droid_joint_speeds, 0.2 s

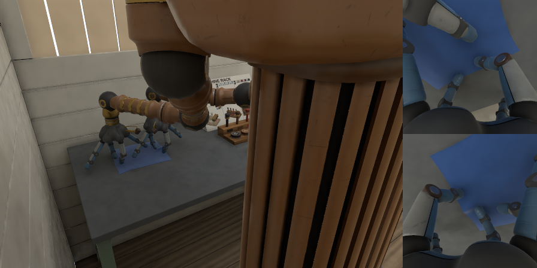R joints 8 57 -71 66 52 -91 35, 753 46 18, 0 0 -100, 96 28 0, 43, tips 0 -33 178, 146 0 158, 1 30 179, -145 0 158. L joints -40 56 79 80 -54 -93 -26, 756 250 19, 0 0 -100, -98 -18 -1, 44, tips 0 27 179, 146 0 157, 0 -37 179, -143 0 160. Torso joints 373. Base. Camera -368 453 640, 78 -46 -42, -51 -86 -1

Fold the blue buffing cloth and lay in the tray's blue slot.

[0.03, -0.02, -0.01, 0.06, -0.01, -0.02, 0.02, 0.89, 0.000, 0.028, -0.012, -0.036, 0.000, 0.031, 0.001, -0.038, -0.018, 0.032, 0.000, 0.026, -0.03, -0.01, 0.01, 0.04, 0.01, -0.01, -0.01, 0.80, 0.000, -0.016, 0.000, 0.000, 0.000, 0.000, 0.000, 0.000, 0.000, 0.000, 0.000, 0.000, 0.000, 0.000, 0.000, 0.00]
